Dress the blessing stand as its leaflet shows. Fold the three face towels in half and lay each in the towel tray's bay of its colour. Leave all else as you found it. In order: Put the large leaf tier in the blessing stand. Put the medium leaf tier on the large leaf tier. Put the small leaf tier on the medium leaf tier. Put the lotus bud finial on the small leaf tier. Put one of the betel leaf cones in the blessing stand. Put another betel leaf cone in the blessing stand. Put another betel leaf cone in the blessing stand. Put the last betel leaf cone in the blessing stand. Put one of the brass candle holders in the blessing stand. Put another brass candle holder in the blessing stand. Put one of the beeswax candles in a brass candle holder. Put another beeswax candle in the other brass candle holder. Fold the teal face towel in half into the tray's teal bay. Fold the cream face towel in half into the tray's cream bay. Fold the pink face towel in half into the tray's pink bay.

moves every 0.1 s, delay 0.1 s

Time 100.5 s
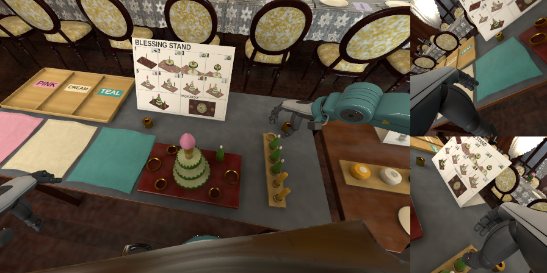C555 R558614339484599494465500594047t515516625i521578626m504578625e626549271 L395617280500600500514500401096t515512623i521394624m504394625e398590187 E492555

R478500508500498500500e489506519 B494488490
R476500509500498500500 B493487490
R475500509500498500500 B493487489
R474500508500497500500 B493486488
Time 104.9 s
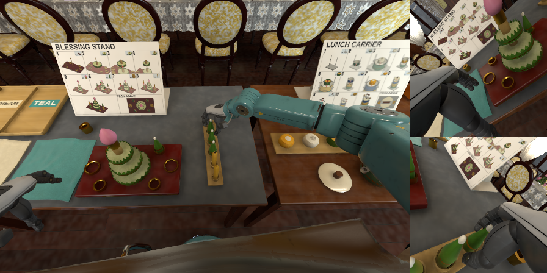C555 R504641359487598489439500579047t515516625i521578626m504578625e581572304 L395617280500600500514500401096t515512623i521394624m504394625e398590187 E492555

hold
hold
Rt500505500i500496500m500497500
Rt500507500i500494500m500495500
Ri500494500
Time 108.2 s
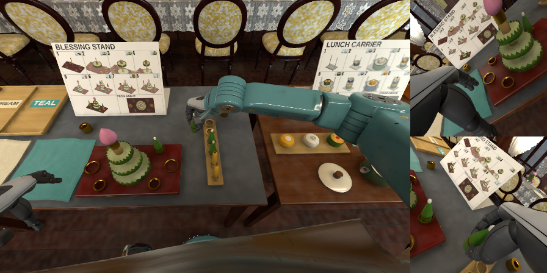C555 R487617343485598491450500587021t515528624i522563626m504563625e579567307 L395617280500600500514500401096t515512623i521394624m504394625e398590187 E492555

R475504469500506500500
R476505468500507500500
R478505468500508500500
R479506467500508500500
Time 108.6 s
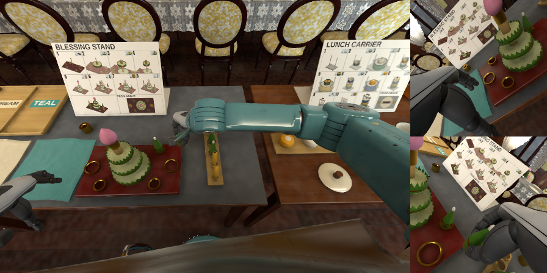C555 R477619330484598493458500591021t515528624i522563626m504563625e570573307 L395617280500600500514500401096t515512623i521394624m504394625e398590187 E492555

R479506467500508500500
R479506467500508500500
R480506467500508500500e468504498
R480507467500508500500e466495502
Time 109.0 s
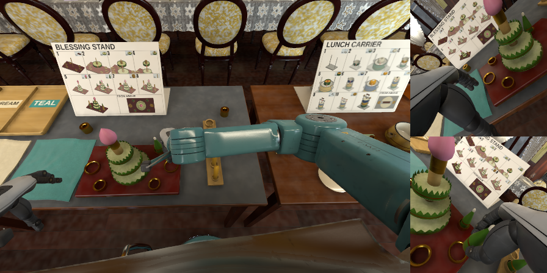C555 R468622316483598495470500595021t515528624i522563626m504563625e558579305 L395617280500600500514500401096t515512623i521394624m504394625e398590187 E492555

R479509469500509499500e463494499
R479513474500507499500e466502493
R481517481
R485518489500501500500
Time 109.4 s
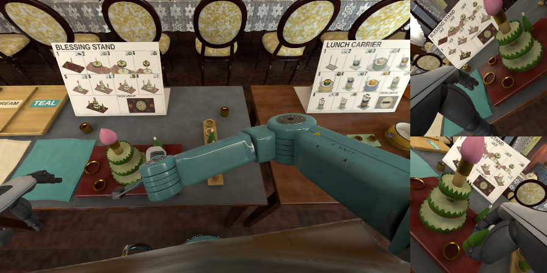C555 R459626304483599497480500598021t515528624i522563626m504563625e544578304 L395617280500600500514500401096t515512623i521394624m504394625e398590187 E492555

R490514495
R494510498
hold
hold
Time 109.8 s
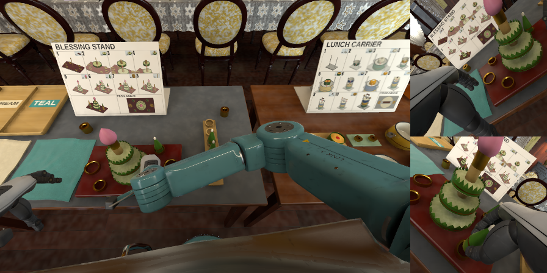C555 R455632302483599497481500598021t515528624i522563626m504563625e538581300 L395617280500600500514500401096t515512623i521394624m504394625e398590187 E492555

hold
R500501500499500500500
R500502501
R500504501498500499500
R500505501498500499500
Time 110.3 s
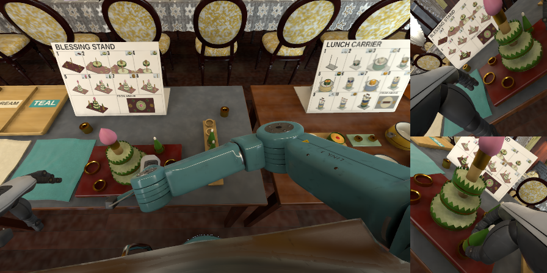C555 R455632302483598496481500598021t515528624i522563626m504563625e538581300 L395617280500600500514500401096t515512623i521394624m504394625e398590187 E492555

R499505501498500499500
R500505501498500499500
R500506500
R500506500
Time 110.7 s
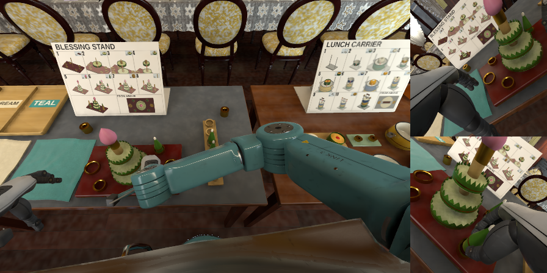C555 R455634302485599493481504598021t515528624i522563626m504563625e538581300 L395617280500600500514500401096t515512623i521394624m504394625e398590187 E492555

R500506500
R500506500
R500506500
R500506500
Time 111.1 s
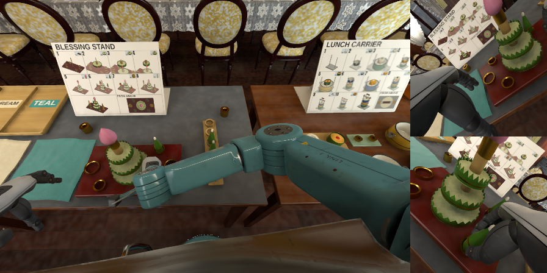C555 R455637302485599493481504598021t515528624i522563626m504563625e538582299 L395617280500600500514500401096t515512623i521394624m504394625e398590187 E492555

R500506500
R500505500
R500504500
R500500500
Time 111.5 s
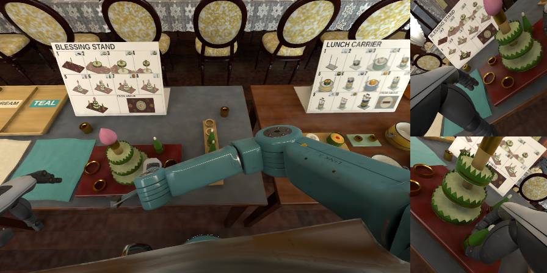C555 R455639302485599493481504598020t516528624i522563626m504563625e538583299 L395617280500600500514500401096t515512623i521394624m504394625e398590187 E492555

hold
hold
hold
hold
hold
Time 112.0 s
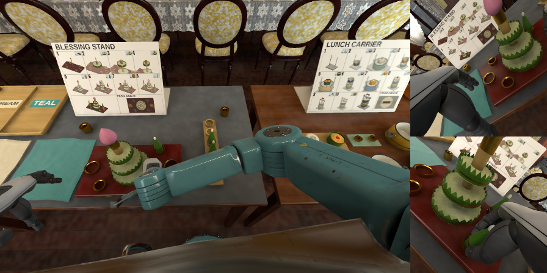C555 R455639302485599493481504598020t516528624i522563626m504563625e538582299 L395617280500600500514500401096t515512623i521394624m504394625e398590187 E492555

Rt501510498i499492498m500497499
Rt500502500i500499500m500499500
Rt500499500i500501500m500501500
Rt500499500i500501500m500502500
Rt500499500i500502500m500503500
Rt500498500i500503500m500503500
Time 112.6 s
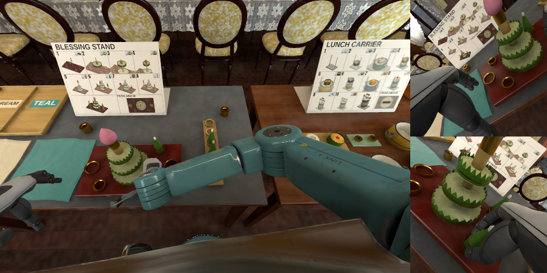C555 R455639302485599493481504598025t515525625i522565626m504565625e538582299 L395617280500600500514500401096t515512623i521394624m504394625e398590187 E492555

Rt500493499i500509499m500507500
Rt500490499i500512499m500511500
Rt500493499i499509499
Rt500497500
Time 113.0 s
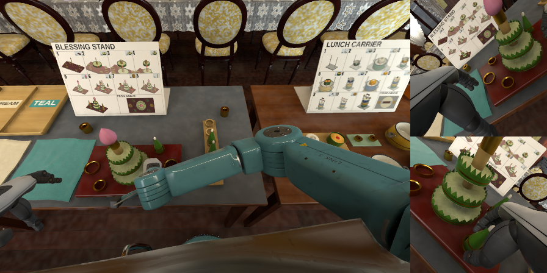C555 R455639302485599493481504598042t515518624i522575625m504574625e538582299 L395617280500600500514500401096t515512623i521394624m504394625e398590187 E492555

hold
hold
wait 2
R501492500 L498498507500501499500t500496501i500504501m500504500
R501484500 L495495515500503498500t500490501i500510501m500510500
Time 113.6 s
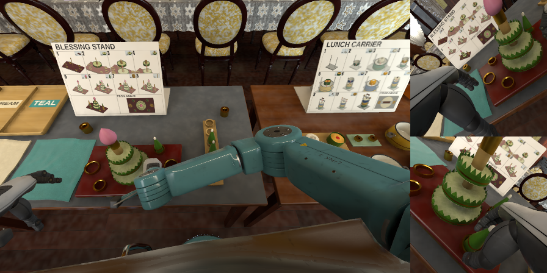C555 R455638302485599493481504598046t515517624i521578625m504577625e538582299 L395617281500600500514500401096t515512623i521395624m504394625e398590187 E492555

R502474500 L492492525500504497500t500490501i500512501m500512500
R503466499 L489489533500505495500t500488500i500512500m500512500
R504460499 L487487538500506495500t500488500i500511500m500512500
R506459501 L488486541501507494500t500488500i500511500m500512500
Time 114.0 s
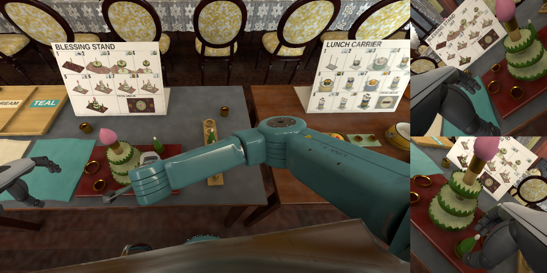C555 R456626302484599493481504598046t515517624i521578625m504577625e538578302 L392613292506600500507499400074t515498624i521410626m504408625e389589198 E492555

R515465507500500500500e512479515 L490486542501507494500t500487500i500511500m500512500
R526474513501500501500e524471520 L493487543501507494500t500495500i500502500m500501500
R534484519e535471520 L499488544501507495500t501483498i500510499m500505499
R537490522500500501500e541480514 L505489544501507496500t500499500i500503500m500504500
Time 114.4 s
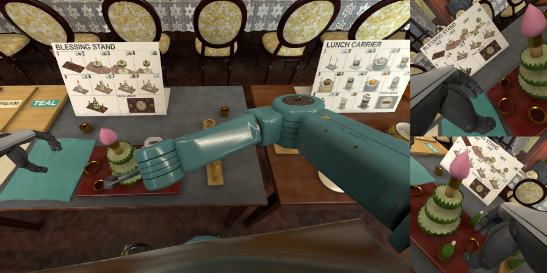C555 R464613305483598494481502598046t515517624i521578625m504577625e544569309 L388608310514599499496499400052t515486624i521420626m504418625e379584216 E492555

R538494522500500501500 L512490543501507497500t500494499i500506499e501499547
R538494522501500501500 L518492541501507499500t499505500i500498500e507501547
R538494523501500501500 L523493539501507500500t500503500e511502545
R538495523501500502500 L526494537501507500500
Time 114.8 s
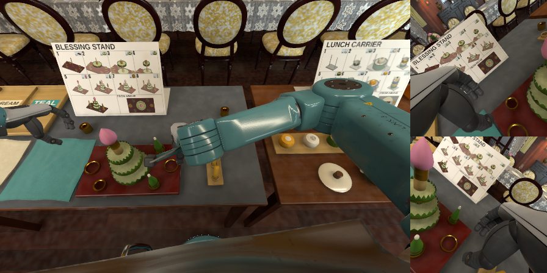C555 R480610315482598495481501598046t515517624i521578625m504577625e562563312 L394604328517598497486500401043t515481624i521424625m504423625e378582236 E492555

R537496524 L529495536500507500500
R536497525500501501500 L530496535500507500500
R536499527500502501500 L531496533501506500500
R535501528500502502500 L532496531501506500500
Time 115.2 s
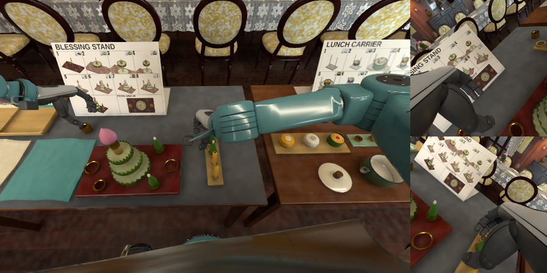C555 R496608325479598496481500598046t515517624i521578625m504577625e581558310 L406602343517598495476499403045t515483624i521423625m504423625e385582255 E492555

R534503529500503502500 L536496527501507500500
R533505530500504502500 L539497523501507500500
R532505530500504502500 L542498517501506500500
R532505531500503502500e522499485 L543498512500506500500
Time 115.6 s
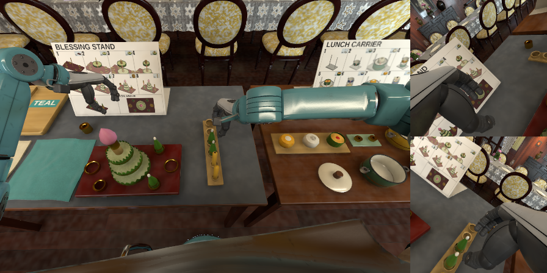C555 R510610338476597497486500599046t515517624i521578625m504577625e596555304 L422600354517598494466500406045t515483624i521423625m504423625e393580268 E492555

R532505531500503502500 L544499507500505500500
R532505531500504502500 L545499503500505500500
R532505530500504502500 L546500500500505500500
R532505530500503502500 L546500499501505500500
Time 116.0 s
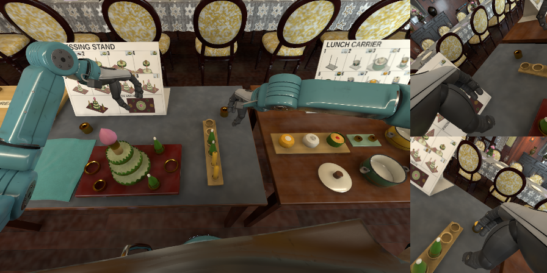C555 R523612351473596498491500600046t515517624i521578625m504577625e604555298 L441600356516598492459500409045t515483624i521423625m504423625e402581275 E492555

R532505530500503502500 L546500499501505500500
R532504530500504502500 L546500499500506500500
R529504528500504502500 L545501498500506500500
R526504524 L545504497500505499500
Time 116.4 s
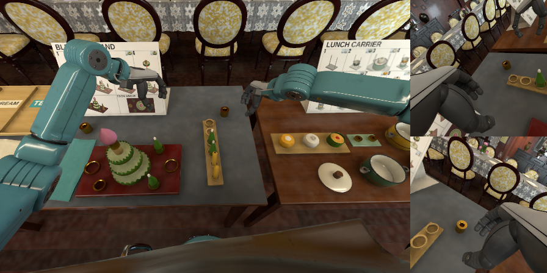C555 R537614364470596498496500600046t515517624i521578625m504577625e608553295 L460600356515599492452500412045t515483624i521423625m504423625e411582280 E492555

R519503518501502501500 L545507495500504499500e519501507
R512502512 L544510494500504500500e515499506
R506501506 L542513492e516503503
R502500502500500500500 L540517490
